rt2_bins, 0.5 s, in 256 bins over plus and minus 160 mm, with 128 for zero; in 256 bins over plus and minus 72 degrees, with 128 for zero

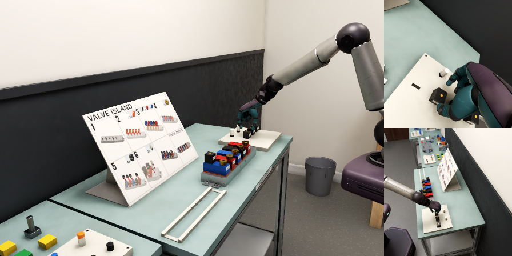R 602 138 73, 0 0 -100, 92 40 0, 26, tips 15 18 125, 15 75 125, 6 43 74, -10 40 66, -22 39 60. Base. Camera -296 1109 472, 77 -56 -29, -60 -80 -3

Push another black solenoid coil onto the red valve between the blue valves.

0 128 128 109 128 128 128 207 128 133 128 128 125 128 128 128 128 128 128 128 128 128 128 128 128 128
